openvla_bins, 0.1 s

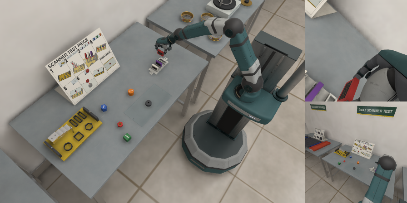R 56 -349 1647, -5 53 84, -78 -54 30, 29, tips 15 16 124, 15 76 125, 6 45 63. Base. Camera 1301, 5 -53 -85

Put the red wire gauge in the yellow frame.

119 120 131 128 128 128 38 128 128 128 128 128 128 128 128 128 128 128 128
